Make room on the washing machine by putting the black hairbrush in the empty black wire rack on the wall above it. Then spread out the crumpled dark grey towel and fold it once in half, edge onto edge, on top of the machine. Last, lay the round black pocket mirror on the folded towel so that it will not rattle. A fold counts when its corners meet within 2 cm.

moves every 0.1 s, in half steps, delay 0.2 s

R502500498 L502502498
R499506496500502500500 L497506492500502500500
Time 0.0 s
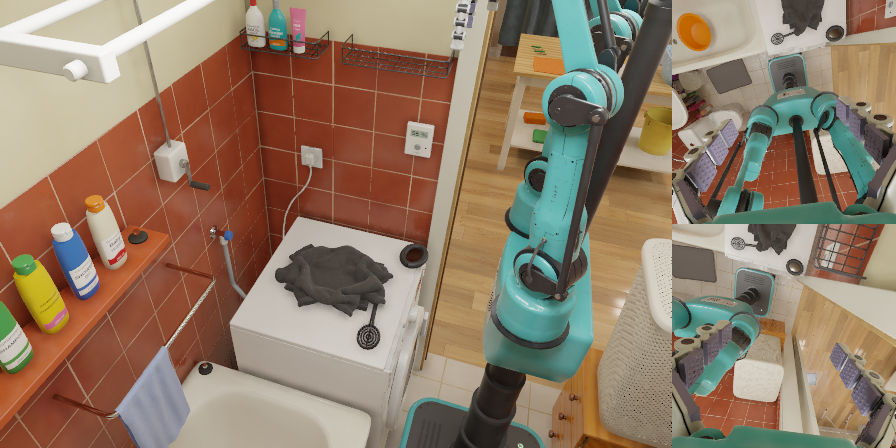C540 R599596577500600500532500595116e645595515 L563589500500600500533500594116e604595445

R493516493500504500500 L490512486500504500500
R484536486502508502500 L475524472500508500500
R474554480502514502500 L460538456500514500500
R465572473505518503500 L444554440500520500500
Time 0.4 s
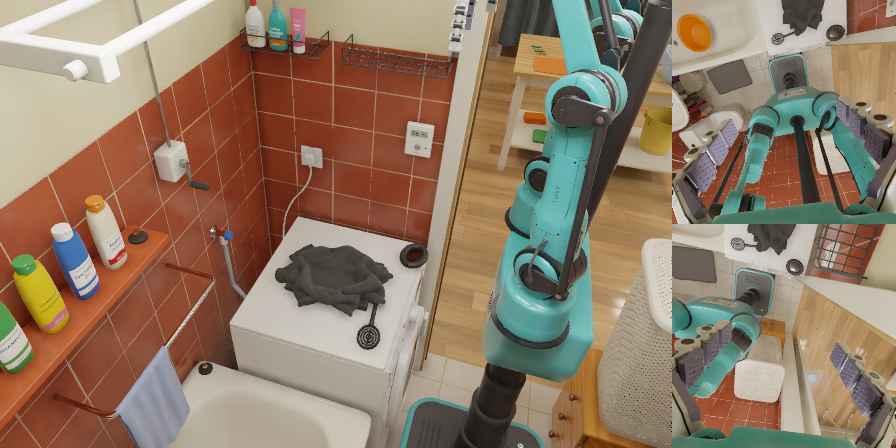C540 R598597577500600500534500594116e645595514 L562591499500600500534500594116e605595444

R456588469505524503500 L431566428500524502500
R450598466505526503500 L422574422500526502500
R448602466505526503500 L418576418500526502500
R448604468505526503500 L416576419498528502500
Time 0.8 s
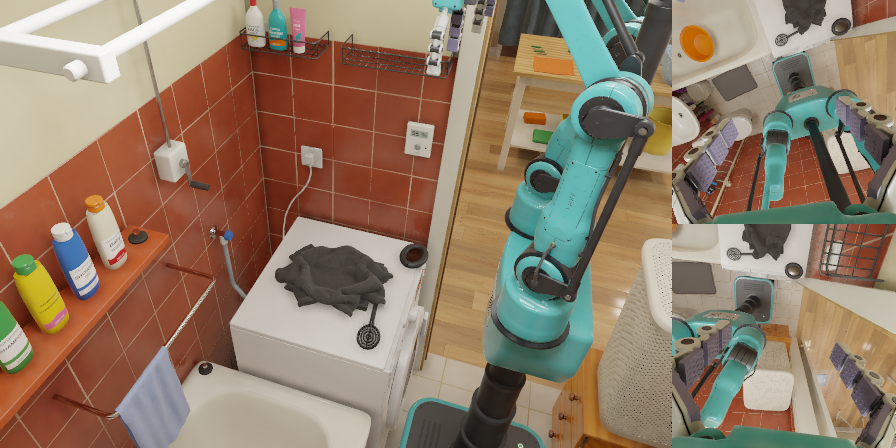C540 R592610573499600502544498590116e653596507 L552600489501600500545499589116e612594435

R448604468505526503500 L416576419498528502500
R448604466503528504500 L418576420498528502500
R448604466503528506495 L422576422498528502493
R449606464503528506500 L432576430498528502500
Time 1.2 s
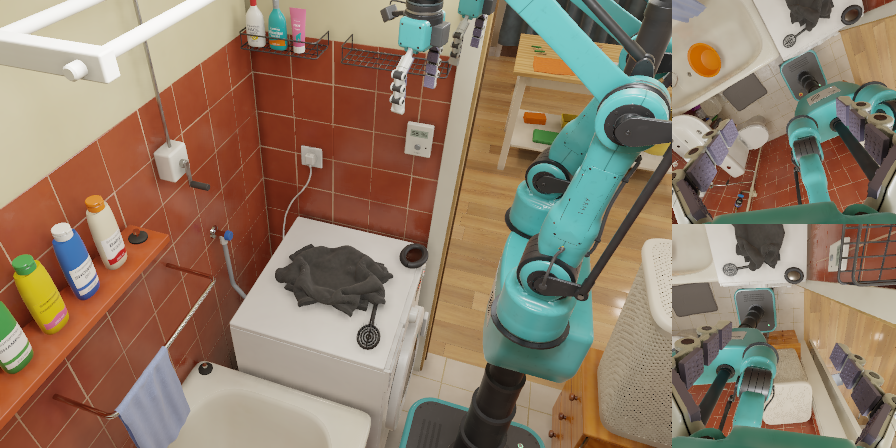C540 R581630567499600506560496580116e663599504 L536614474501600501561498579116e620595432

R451610463505528505489 L442576443496528503482
R453612459505528503500 L457574458496530503500
R455616459505530503493 L471574472496532503486
R456620456505532503500 L483572481498532502500
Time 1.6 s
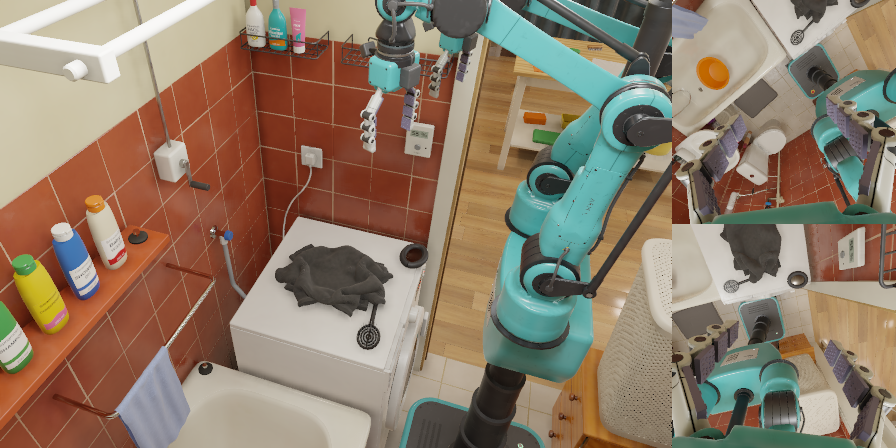C540 R573646561498600509571495570105e667600505 L526626464501600501572499570098e621595433

R456622456505532505493 L488572486500532502488
R456622455505532505500 L490572487500532500500
R456620455503532506493 L492572489500532500489
R456620455503532506500 L492572489498532500500
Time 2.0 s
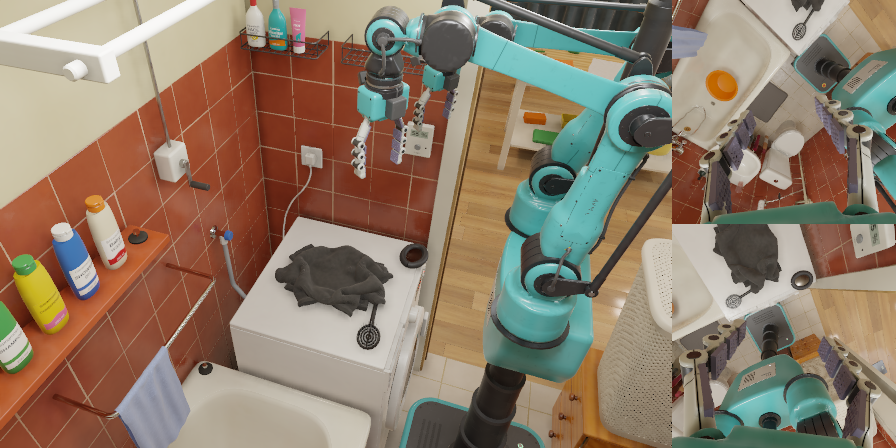C540 R565667554498599513583494555091e668599510 L522638461500600500584500554077e622595433

R456620455503532506493 L490572489500532500488
R456620455505530503500 L490572489500532500500
R456620455505530503493 L492572489500534500488
R456622455505532503500 L492572489500534502500
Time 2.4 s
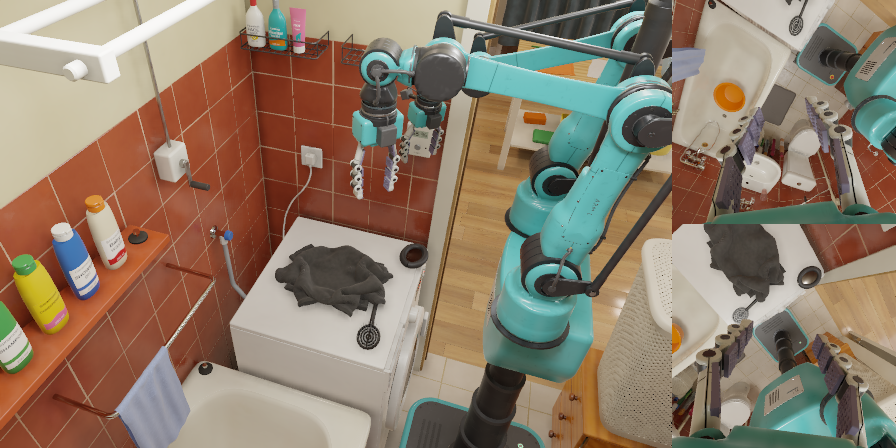C540 R557688546499599516592495538077e660597516 L520651459500600500593500537055e624595433

R456622455503532506493 L492572489500532502489
R456620455503532506500 L492570489500532500500
R456620455503532504493 L492570489500532500488
R456620455505532503500 L490570489500532500500
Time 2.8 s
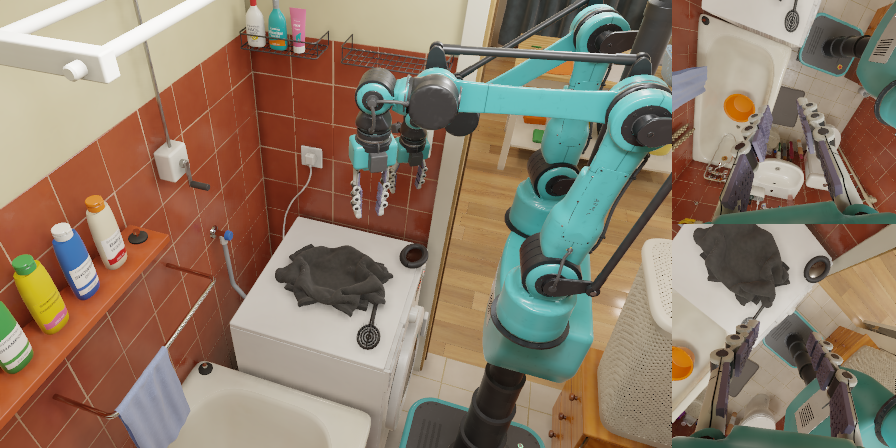C540 R549709538500598520598496520063e641594520 L519663457500600500598500518034e623595433

R456620455505532503493 L490572489500532500488
R456620455505532503500 L490572489500532500500
R456620455503532504496 L492572489500534500495
R459614458503530504500 L494568491500532500500
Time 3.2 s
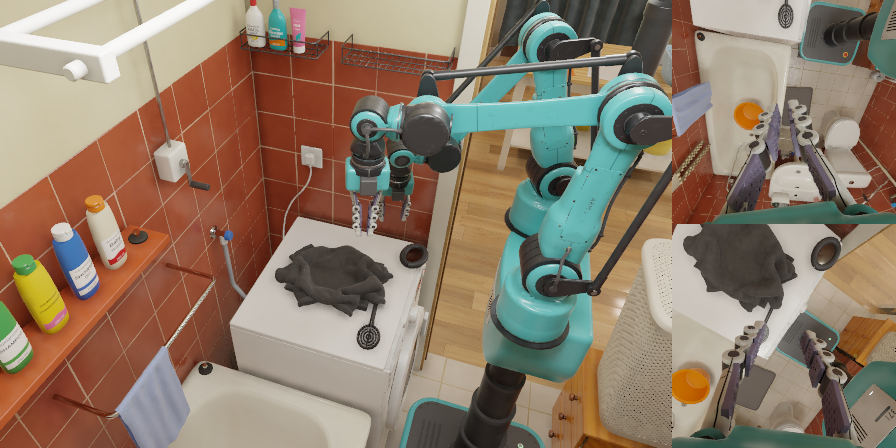C540 R541730531502597523600498500048e614599519 L516675455500600500600500499011e620595434

R463602461503526504500 L494560491498528500495
R473580470502522502500 L497548492498522500500
R482558477502516502500 L499534494500516500500
R490536486500510500500 L502520498
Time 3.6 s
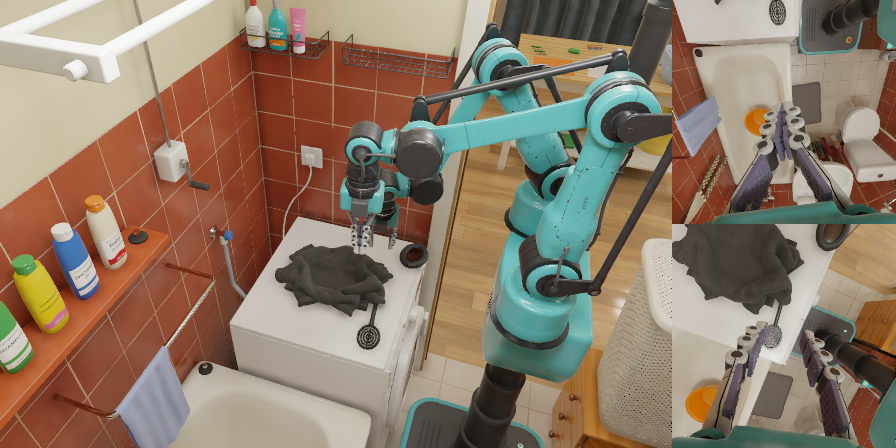C540 R534749524505597525599500483044e590611515 L515687454500600500598500481000e615595435

R497518492500504500497 L504510499500504502500
hold
hold
L504500501500500500500
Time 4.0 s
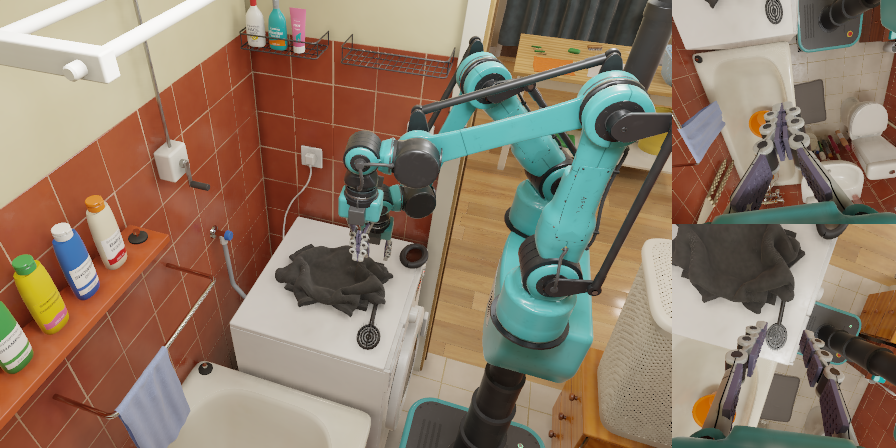C540 R532755521506596526597500477041e582617512 L514690453500600500597500475000e613594435

L502500500
L502500500
hold
hold
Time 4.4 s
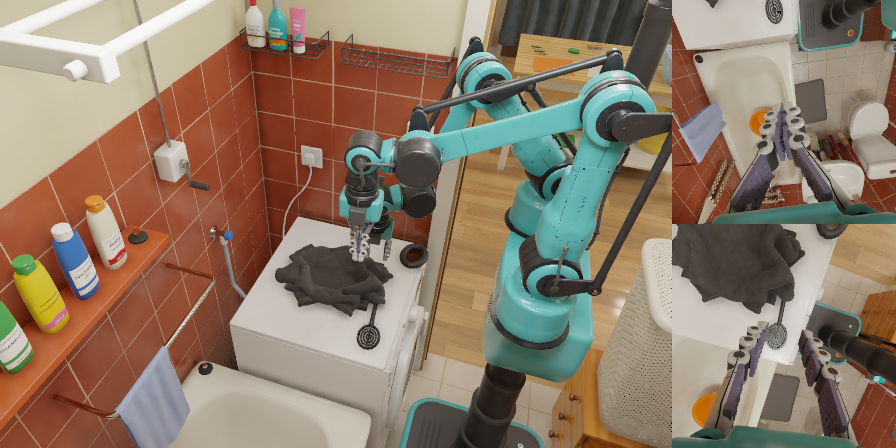C540 R532755521506597525597500477041e582617512 L514690453500600500597500475000e613594435

hold
hold
R504500499 L506500501
R506500501
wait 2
R502500500 L504500499
hold
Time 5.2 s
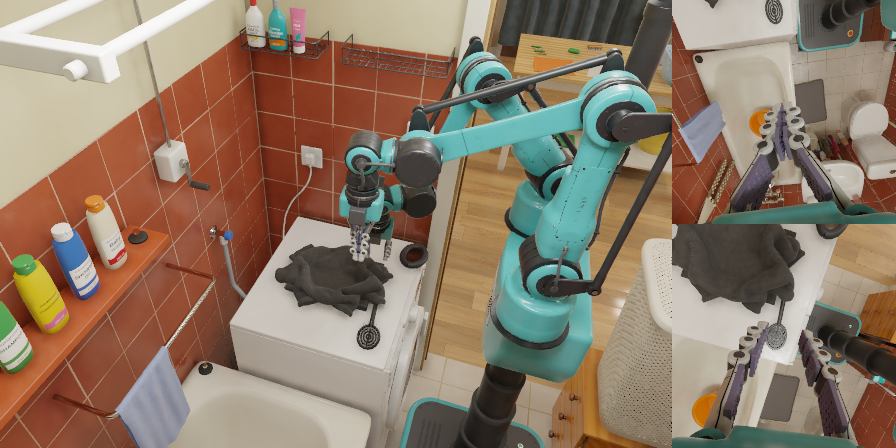C540 R532755521506597525597500477041e582617512 L515690453500600500597500475000e614594435

hold
R504504499 L504502499
R504510499e500508500 L504510499e500510500
R504520499e500518500 L504520499e500520500
R502530500e502530502 L504532499e500532500
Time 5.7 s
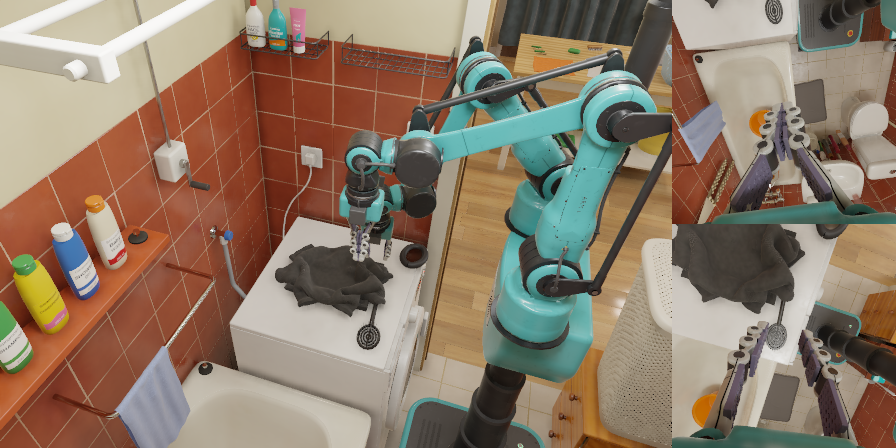C540 R532755521506597525597500477041e582617512 L515690453500600500597500475000e614594435

R502540500e502540502 L504542499e500542500
R502552500e498550500 L504552499e498548500
R502562500e492558499 L502560502e494550501
R502562500e492558499 L502560502e494550501
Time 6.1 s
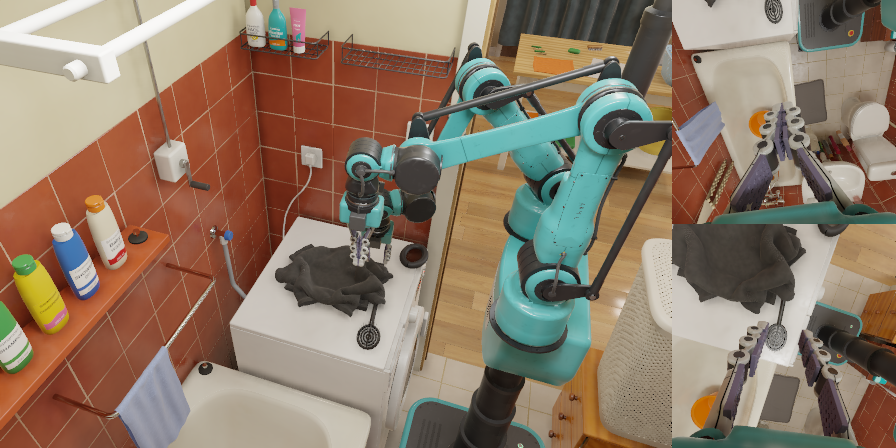C540 R532761521506597525597500477041e582624512 L515696453500600500597500475000e614601435

R502556500e496554501 L502556502e496550501
R504552499e502550502 L504552499e500552500
R504550501e502550502 L504550499e500552500
R504548501e504550501 L504550499e502552500
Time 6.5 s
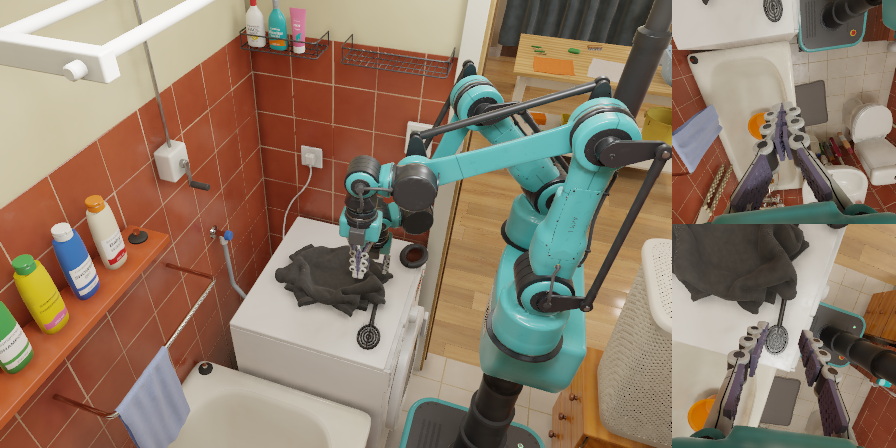C540 R532770521506597525597500477041e581632512 L515705453500600500597500475000e613607435

R502550500e502550502 L502550500e500554500
R502554500e500552500 L502554500e498554500
R502554500e500552500 L504552499e500552500
R504552499e500550500 L504550499e500550500
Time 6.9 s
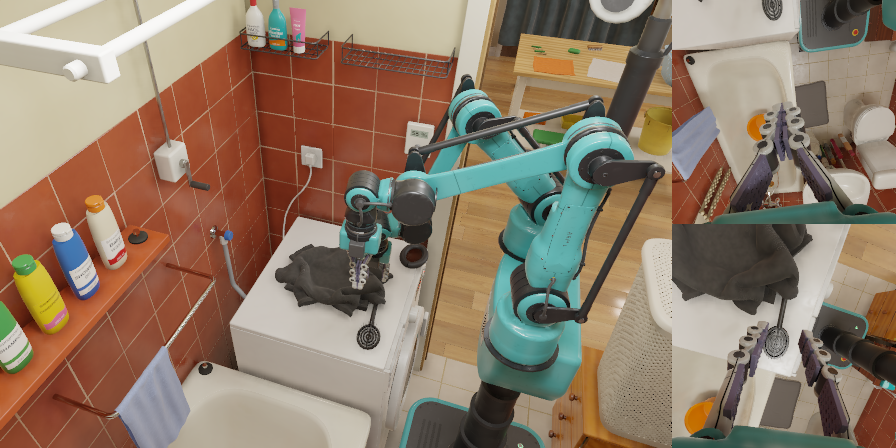C540 R532780521506597525597500477041e581642512 L515715453500600500597500475000e613619435

R502548500e502548502 L504548499e500550500
R504548499e502548502 L502548500e500550500
R502550500e502550502 L502552500e500552500
R502550500e502550502 L502552500e500552500
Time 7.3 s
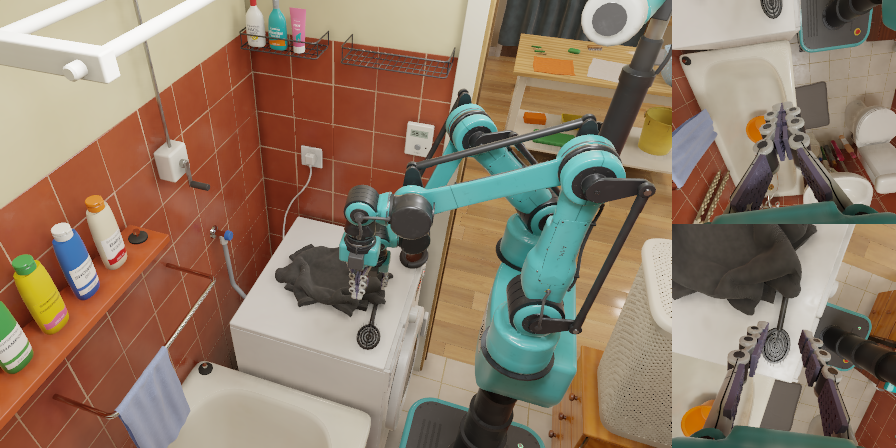C540 R532788521506597525597500477041e581649512 L515723453500600500597500475000e613625435

R502554500e500552500 L504554501e500552500
R502550500e500550502 L504550501e500552500
R504552499e502550502 L504550501e502552500
R502550500e502550502 L502550500e500552500
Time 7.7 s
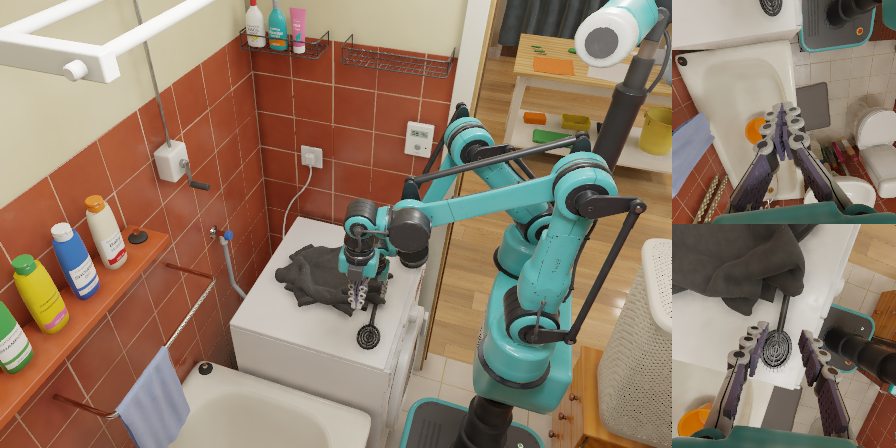C540 R532797521506597525597500477041e581660512 L515733453500600500597500475000e613636435

R502552500e502550502 L502550500e500552500
R502552500e500550500 L502552500e500552500
R502552502e500550502 L504552499e500552500
R504550501e502550502 L504550499e502552500
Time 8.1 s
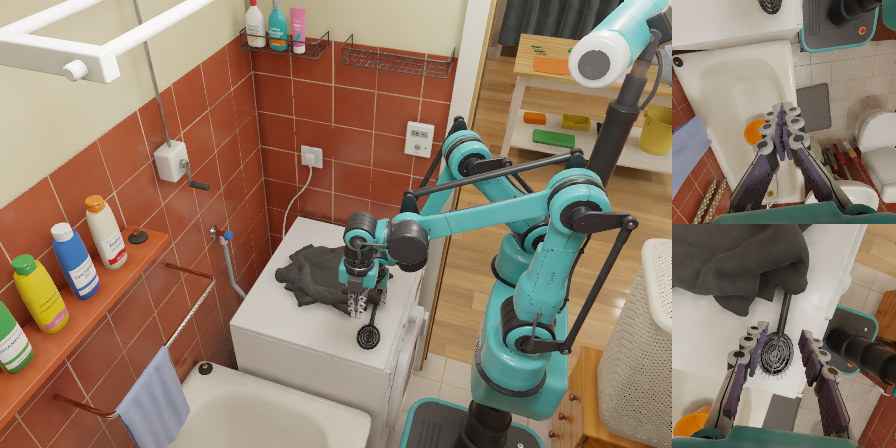C540 R532805521506597525597500477041e581666512 L515740453500600500597500475000e613642435

R502550500e502550502 L504550499e502552500
R502550500e502550502 L502550500e500552500
R502546500e504548501 L502546500e502552500
R502538500e511542502 L502538500e506552499
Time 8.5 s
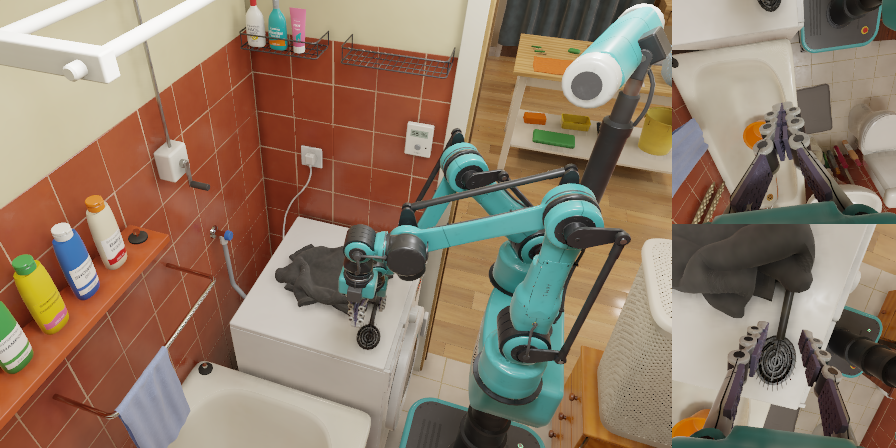C540 R532815521506597525597500477041e581677512 L515750453500600500597500475000e613653435

R504528499e511530502 L504528499e506540499
hold
R502508500
hold
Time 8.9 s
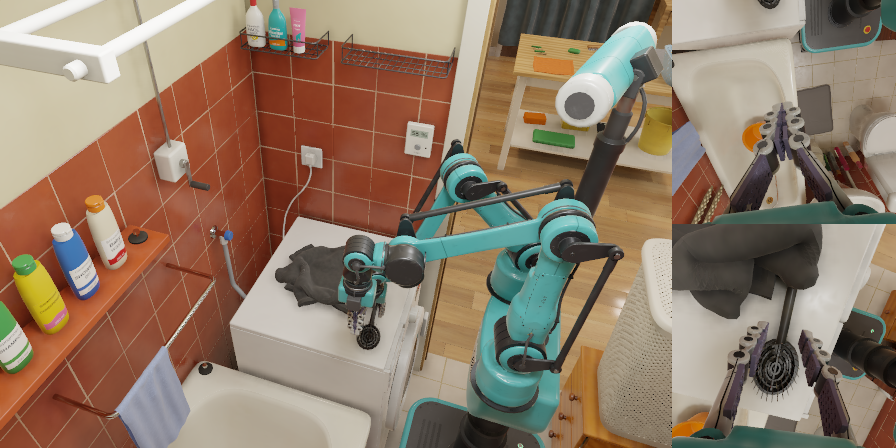C540 R532820521506597525597500477041e583683512 L515756453500600500597500475000e614660435

hold
hold
hold
hold
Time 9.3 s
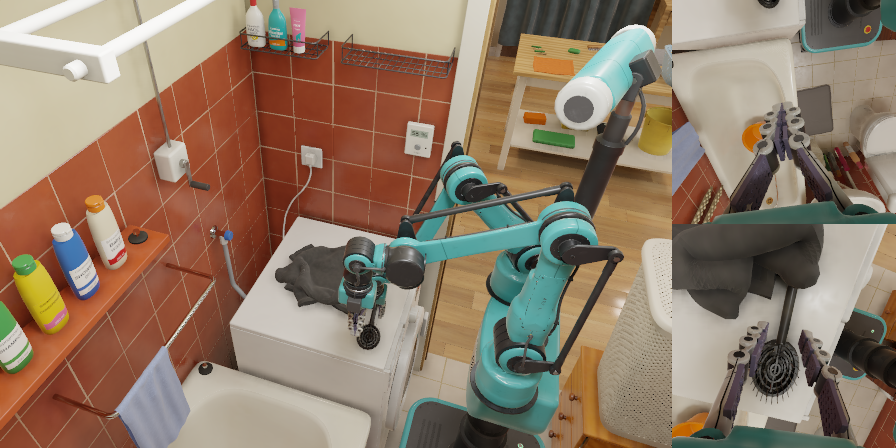C540 R532821521506597525597500477041e582683512 L515756453500600500597500475000e614661435

R502506502
R505510503
R505514505
R505514505
R505514505
R505514505
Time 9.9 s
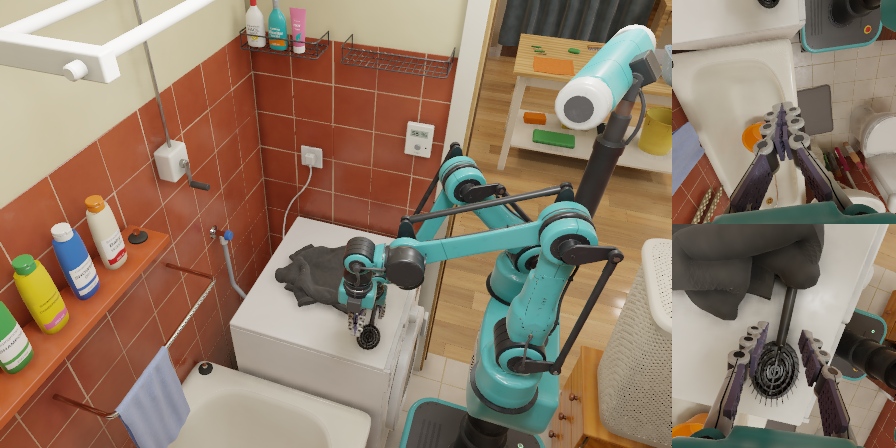C540 R532823522506597525597500477041e581685512 L515756453500600500597500475000e614661435

R505514505
R505514503498500502500
R503514504
R502516502
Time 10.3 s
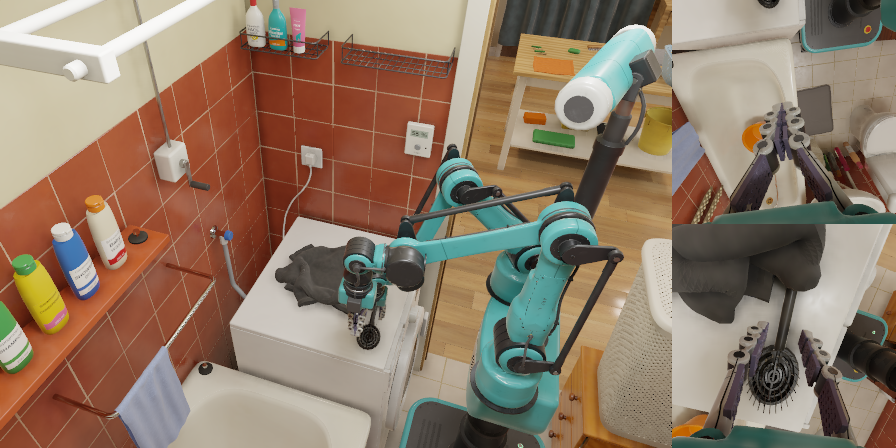C540 R533825523506597525597500477041e580686512 L515756453500600500597500475000e614661435

R502516502500500500500
R502516500
R502514500
R502514500
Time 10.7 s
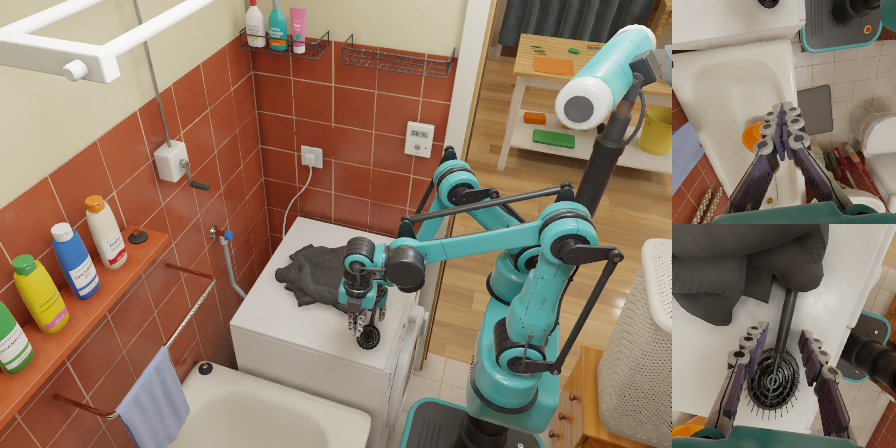C540 R533827523505597525597501477041e578687513 L515756453500600500597500475000e614661435

R502514500
R502516500
R502516500
R502516500
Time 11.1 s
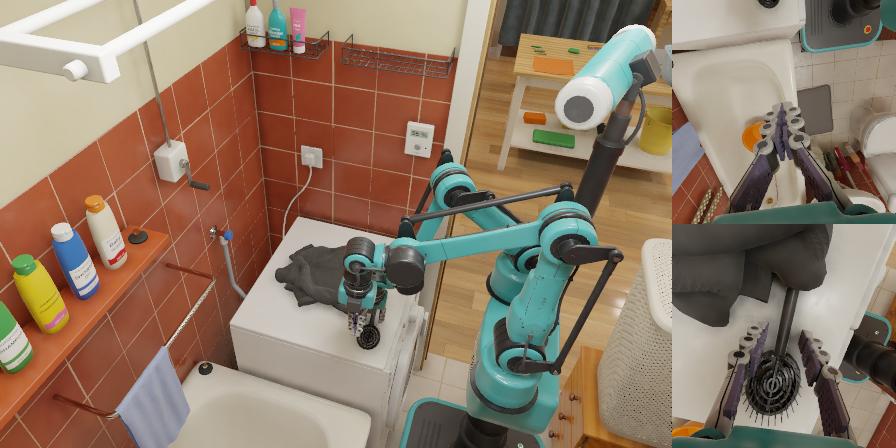C540 R533830523505597525597500477041e576689512 L515756453500600500597500475000e614661435

R502500500
hold
hold
hold
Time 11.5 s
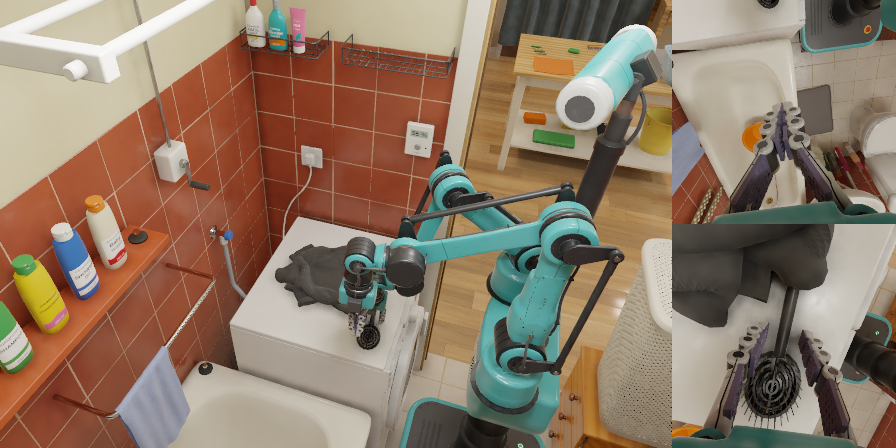C540 R533831523506597525597500477041e576690512 L515756453500600500597500475000e614661435

hold
hold
R502500500
R502498500500500500460
hold
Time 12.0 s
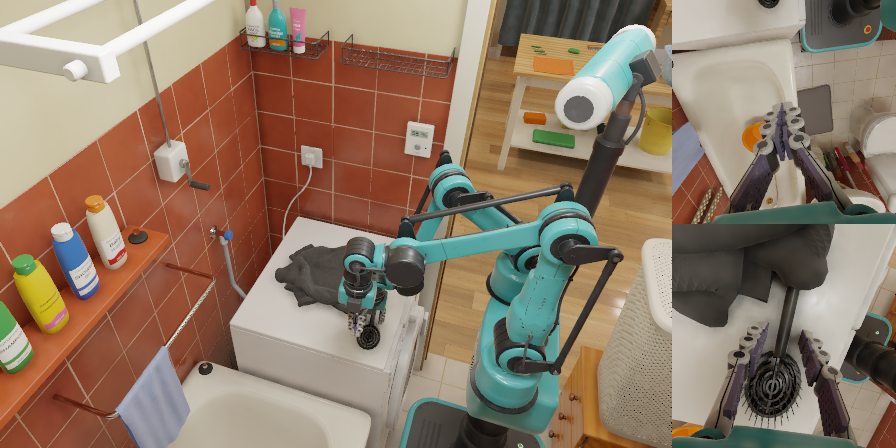C540 R533831523506597525597500477041e576690512 L515756453500600500597500475000e614661435

hold
hold
R502500498
R498494488
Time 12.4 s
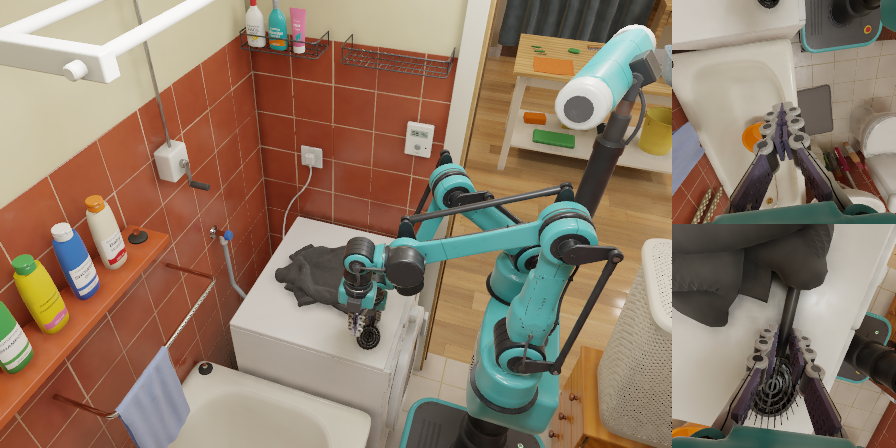C540 R533830523506597525597500477015e576690512 L515756453500600500597500475000e614661435

R496486476
R494468464
R493448457
R493422459
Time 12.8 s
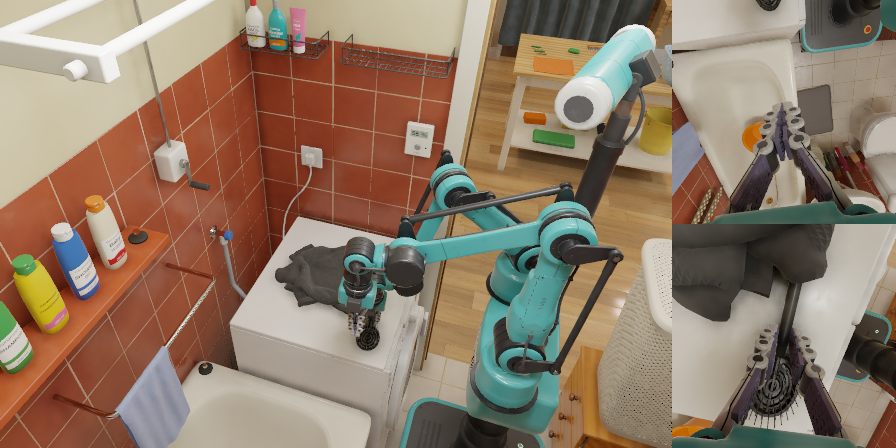C540 R532829521506597525597500477015e577689511 L515756453500600500597500475000e614661435

R494402464
R496386474
R499378482
R501378492
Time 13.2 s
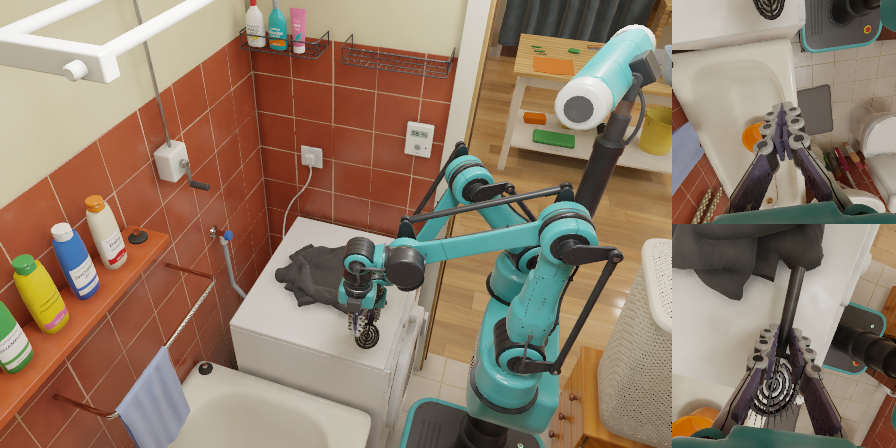C540 R531815514506597525597500477015e585681509 L515756453500600500597500475000e614661435

R502384498
R502408502
R502434502
R502466502
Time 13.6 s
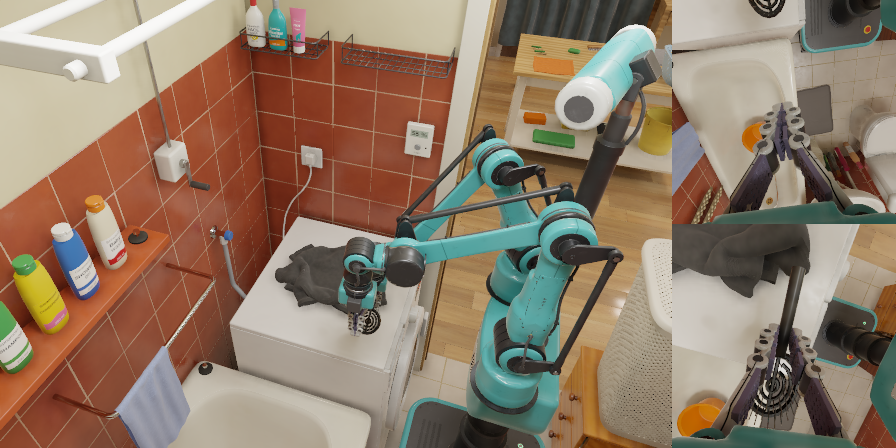C540 R530793512506597525597500477015e604669512 L515756453500600500597500475000e614661435

hold
hold
R502498500
hold
